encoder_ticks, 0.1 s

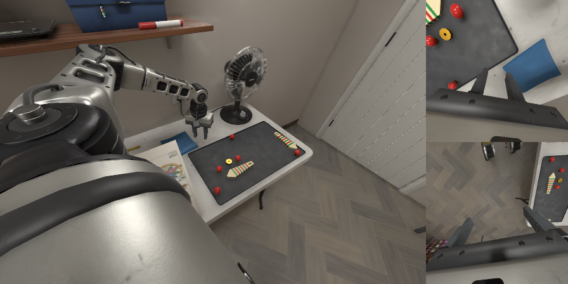R joints 103 32 -68 102 -71 115 -104, 385 -120 1201, 0 0 -100, 0 100 0, 110. L joints 86 76 -116 86 92 -61 43, 389 484 849, -1 0 -100, -55 83 0, 38. Torso joints 460. Base. Head 49 46. Camera 93 61 1334, 46 52 -72, 75 -66 0
3225,2416,1270,3205,1235,3358,862,110,3032,2910,727,3022,3090,1354,2537,38,460,0,0,2048,2602,2570

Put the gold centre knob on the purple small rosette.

3230,2414,1272,3199,1239,3362,861,110,3049,2834,713,2994,3111,1354,2550,38,456,0,0,2048,2601,2570
